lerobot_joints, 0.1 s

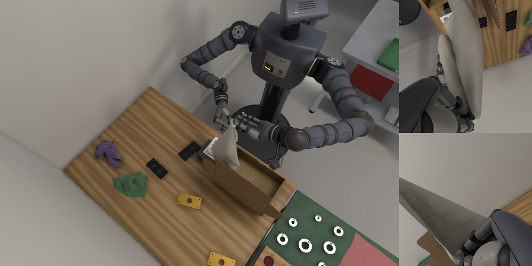R joints 44 42 -53 130 8 -43 139, 517 -4 339, 27 96 -8, 96 -28 0, 0, tips 13 42 125, 18 50 125, 5 47 126, -13 47 121, -27 49 110. L joints 109 38 -86 74 150 -71 143, 583 42 525, 13 -98 13, 26 16 95, 0, tips 13 -45 125, 21 -52 126, 3 -49 126, -12 -47 122, -28 -48 109. Torso joints 728. Base. Camera 1016 226 1386, -34 -29 -89, -56 82 -5
{"right_j1.pos": 44.2, "right_j2.pos": 42.1, "right_j3.pos": -53.0, "right_j4.pos": 130.1, "right_j5.pos": 7.7, "right_j6.pos": -43.0, "right_j7.pos": 139.2, "right_grip.pos": 0, "right_thumb_x.pos": 12.9, "right_thumb_y.pos": 41.8, "right_thumb_z.pos": 124.7, "right_index_x.pos": 18.0, "right_index_y.pos": 50.4, "right_index_z.pos": 125.4, "right_middle_x.pos": 4.6, "right_middle_y.pos": 47.4, "right_middle_z.pos": 125.9, "right_ring_x.pos": -12.6, "right_ring_y.pos": 47.2, "right_ring_z.pos": 121.2, "right_little_x.pos": -27.5, "right_little_y.pos": 49.1, "right_little_z.pos": 109.6, "left_j1.pos": 108.8, "left_j2.pos": 37.9, "left_j3.pos": -85.6, "left_j4.pos": 73.5, "left_j5.pos": 149.9, "left_j6.pos": -71.3, "left_j7.pos": 143.3, "left_grip.pos": 0, "left_thumb_x.pos": 13.4, "left_thumb_y.pos": -45.3, "left_thumb_z.pos": 124.8, "left_index_x.pos": 21.1, "left_index_y.pos": -51.9, "left_index_z.pos": 126.1, "left_middle_x.pos": 3.2, "left_middle_y.pos": -48.8, "left_middle_z.pos": 125.8, "left_ring_x.pos": -12.4, "left_ring_y.pos": -47.3, "left_ring_z.pos": 121.8, "left_little_x.pos": -27.9, "left_little_y.pos": -48.5, "left_little_z.pos": 109.2, "t1.pos": 728.0, "forward.pos": 0.0, "left.pos": 0.0, "turn_left.pos": 0.0}

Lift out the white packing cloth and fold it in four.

{"right_j1.pos": 44.6, "right_j2.pos": 42.3, "right_j3.pos": -53.0, "right_j4.pos": 130.3, "right_j5.pos": 8.0, "right_j6.pos": -43.2, "right_j7.pos": 138.9, "right_grip.pos": 0, "right_thumb_x.pos": 17.7, "right_thumb_y.pos": 69.0, "right_thumb_z.pos": 112.0, "right_index_x.pos": 19.7, "right_index_y.pos": 34.2, "right_index_z.pos": 118.6, "right_middle_x.pos": 5.0, "right_middle_y.pos": 39.3, "right_middle_z.pos": 121.4, "right_ring_x.pos": -12.6, "right_ring_y.pos": 47.1, "right_ring_z.pos": 121.2, "right_little_x.pos": -27.4, "right_little_y.pos": 49.0, "right_little_z.pos": 109.5, "left_j1.pos": 109.3, "left_j2.pos": 38.4, "left_j3.pos": -85.8, "left_j4.pos": 74.6, "left_j5.pos": 148.9, "left_j6.pos": -70.5, "left_j7.pos": 143.3, "left_grip.pos": 0, "left_thumb_x.pos": 18.4, "left_thumb_y.pos": -72.7, "left_thumb_z.pos": 112.7, "left_index_x.pos": 19.3, "left_index_y.pos": -32.9, "left_index_z.pos": 117.8, "left_middle_x.pos": 5.0, "left_middle_y.pos": -41.5, "left_middle_z.pos": 121.6, "left_ring_x.pos": -12.4, "left_ring_y.pos": -47.8, "left_ring_z.pos": 121.7, "left_little_x.pos": -27.9, "left_little_y.pos": -48.5, "left_little_z.pos": 109.2, "t1.pos": 728.0, "forward.pos": 0.0, "left.pos": 0.0, "turn_left.pos": 0.0}
